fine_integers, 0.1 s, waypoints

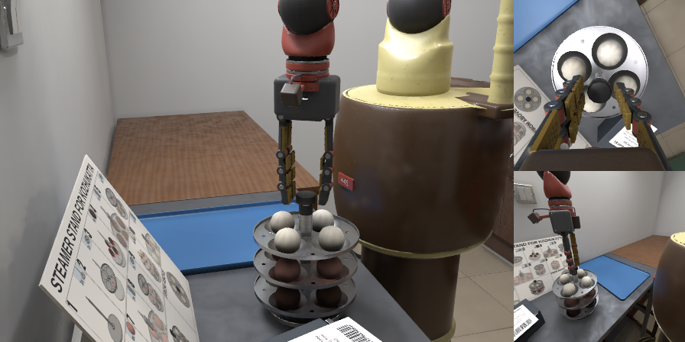R 440 253 212, 0 -1 -100, -75 67 0, 43. Camera 799 912 490, -37 -88 -31, -92 39 -2
43978,25254,21229,12833,-28630,80,4284

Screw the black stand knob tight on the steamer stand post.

43976,25255,21229,16551,-26633,101,4281
